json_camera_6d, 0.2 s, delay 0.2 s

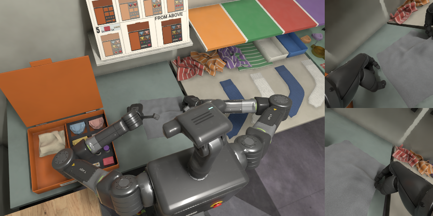R 118 11 1255, -27 52 81, -29 -85 45, 0, tips 15 39 123, 17 53 125, 7 45 63, -10 43 56, -22 42 51. L -110 49 1184, 5 47 88, 8 88 -47, 26, tips 15 -18 124, 15 -75 125, 6 -43 74, -10 -40 66, -21 -39 60. Base. Camera 1901, 7 -51 -86
{"right": {"position": [0.118, 0.011, 1.255], "rotation": [-0.917, 0.111, -0.384, -0.290, -0.846, 0.448], "gripper": 0.000, "thumb": [0.015, 0.039, 0.123], "index": [0.017, 0.053, 0.125], "middle": [0.007, 0.045, 0.063], "ring": [-0.010, 0.043, 0.056], "little": [-0.022, 0.042, 0.051]}, "left": {"position": [-0.110, 0.049, 1.184], "rotation": [0.995, -0.097, -0.010, 0.080, 0.878, -0.471], "gripper": 0.026, "thumb": [0.015, -0.018, 0.124], "index": [0.015, -0.075, 0.125], "middle": [0.006, -0.043, 0.074], "ring": [-0.010, -0.040, 0.066], "little": [-0.021, -0.039, 0.060]}, "base": [0.000, 0.000, 0.000]}

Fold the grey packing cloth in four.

{"right": {"position": [0.118, 0.011, 1.255], "rotation": [-0.917, 0.111, -0.384, -0.290, -0.846, 0.448], "gripper": 0.000, "thumb": [0.016, 0.048, 0.120], "index": [0.018, 0.045, 0.122], "middle": [0.007, 0.044, 0.063], "ring": [-0.011, 0.042, 0.056], "little": [-0.021, 0.042, 0.051]}, "left": {"position": [-0.096, 0.044, 1.208], "rotation": [0.979, -0.202, 0.006, 0.181, 0.867, -0.464], "gripper": 0.026, "thumb": [0.015, -0.018, 0.124], "index": [0.015, -0.075, 0.125], "middle": [0.006, -0.043, 0.074], "ring": [-0.010, -0.040, 0.066], "little": [-0.021, -0.039, 0.060]}, "base": [0.000, 0.000, 0.000]}
